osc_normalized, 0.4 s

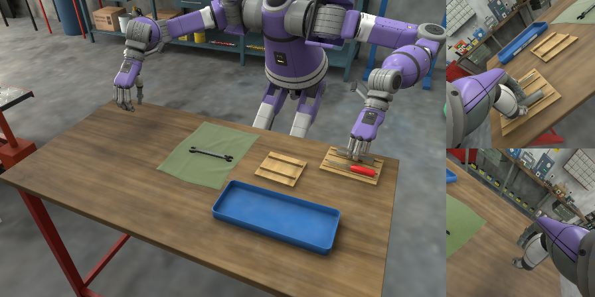R 624 -233 977, 0 0 -100, 99 14 0, 30, tips 15 24 124, 21 70 125, 4 69 125, -12 70 122. L 384 417 870, 0 0 -100, -100 1 0, 15, tips 15 -32 124, 24 -62 125, 6 -62 125, -10 -40 66. Base. Camera 1262 553 1510, -65 -46 -60, -55 84 -4

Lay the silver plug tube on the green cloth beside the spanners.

[0.000, 0.000, 0.000, 0.000, 0.000, 0.000, 0.38, 0.000, 0.000, 0.000, 0.000, 0.000, 0.000, 0.000, 0.000, 0.000, 0.000, 0.000, 0.000, 0.000, 0.000, 0.000, 0.000, 0.000, 0.000, 1.00, 0.006, -0.037, -0.013, 0.000, 0.009, 0.000, 0.001, 0.015, -0.009, 0.000, 0.001, -0.009, 0.000, 0.000, 0.000]
